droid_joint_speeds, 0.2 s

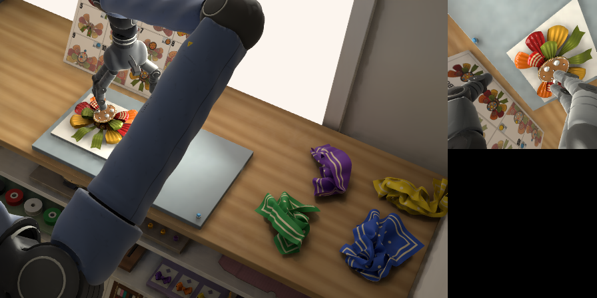R joints 123 10 -120 99 -62 27 37, 747 61 93, 2 -2 -100, -77 64 -3, 120, tips 0 -72 177, 15 72 179, -15 70 178. Torso joints 554. Camera -436 -730 1416, 63 27 -73, 47 -88 8

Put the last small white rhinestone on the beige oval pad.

[-0.01, 0.00, 0.00, 0.00, 0.00, -0.01, 0.00, 0.21, 0.000, 0.000, 0.000, 0.000, 0.000, 0.000, 0.000, 0.000, 0.000, 0.000]
